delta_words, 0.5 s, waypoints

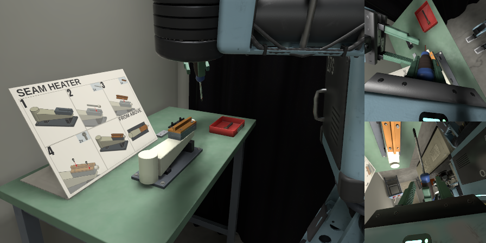R 50 99 809, 17 58 -80, 98 -18 8, 52. L 52 95 757, 9 83 55, 31 50 -81, 29. Base. Camera 1239, 0 33 94, 100 -1 0

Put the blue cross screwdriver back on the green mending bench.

R right 6 down 22 near 31 tipaway 0 L right 0 tipaway 0 close 29 B500500500
